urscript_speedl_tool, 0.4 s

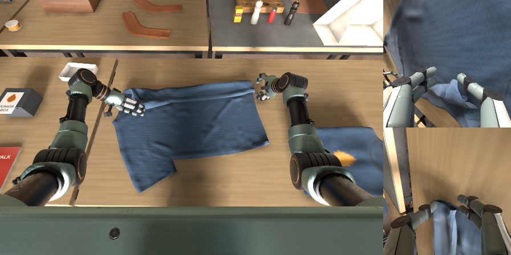R 323 650 590, -13 77 63, 19 64 -74, 39, tips 0 -28 146, 12 27 147, -12 29 146. L -236 650 447, 61 79 -1, -77 60 22, 38, tips 0 28 146, 12 -27 147, -12 -27 147. Base. Head 0 60. Camera 1470, 0 87 49, 100 0 0

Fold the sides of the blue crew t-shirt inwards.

speedl(in_tool([0.019, 0.017, -0.044, -0.05, -0.04, -0.23]), a=5) # right
rq_move(176) # right
set_thumb([0.000, 0.000, 0.000]) # right
set_index([0.000, 0.000, 0.000]) # right
set_middle([0.000, 0.000, 0.000]) # right
speedl(in_tool([0.063, -0.022, -0.009, -0.07, -0.05, -0.14]), a=5) # left
rq_move(175) # left
set_thumb([0.000, 0.000, 0.000]) # left
set_index([0.000, 0.000, 0.000]) # left
set_middle([0.000, 0.000, 0.000]) # left
set_base([0.000, 0.000, 0.000])
set_head([0.00, 0.00])
